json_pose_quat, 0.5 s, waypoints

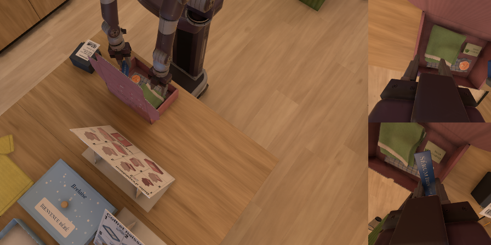R 408 22 129, 5 22 -97, 64 -75 -14, 29. L 415 242 147, 21 3 -98, 9 -100 -1, 50. Base. Camera 864 704 1355, -31 -20 -93, -63 78 4
{"right": {"position": [0.408, 0.022, 0.129], "rotation": [0.095, -0.934, -0.339, -0.059], "gripper": 0.029}, "left": {"position": [0.415, 0.242, 0.147], "rotation": [0.011, -0.993, -0.042, -0.108], "gripper": 0.050}, "base": [0.000, 0.000, 0.000]}

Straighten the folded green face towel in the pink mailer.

{"right": {"position": [0.428, 0.017, 0.125], "rotation": [0.137, -0.859, -0.480, -0.116], "gripper": 0.023}, "left": {"position": [0.430, 0.240, 0.128], "rotation": [0.009, -0.998, -0.023, -0.054]}}
